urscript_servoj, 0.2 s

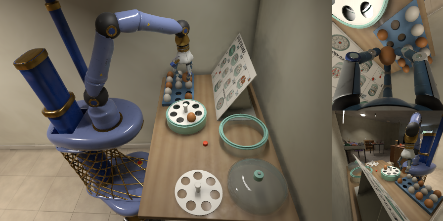R joints -12 22 23 95 -9 65 -83, 460 230 162, 1 0 -100, -50 87 0, 37, tips 0 -27 146, 23 13 146, -23 13 146. Torso joints 455. Base. Camera 582 -702 780, -20 71 -67, 98 15 -13
servoj([-0.2021, 0.3781, 0.4069, 1.6575, -0.1614, 1.1309, -1.4422])
rq_move(188)
set_thumb([0.000, -0.027, 0.146])
set_index([0.023, 0.013, 0.146])
set_middle([-0.023, 0.013, 0.146])
set_torso([0.455])
set_base([0.000, 0.000, 0.0000])

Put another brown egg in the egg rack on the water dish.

servoj([-0.1178, 0.3079, 0.3863, 1.7412, -0.1283, 1.1194, -1.4971])
rq_move(214)
set_thumb([0.000, -0.021, 0.144])
set_index([0.017, 0.010, 0.144])
set_middle([-0.016, 0.009, 0.144])
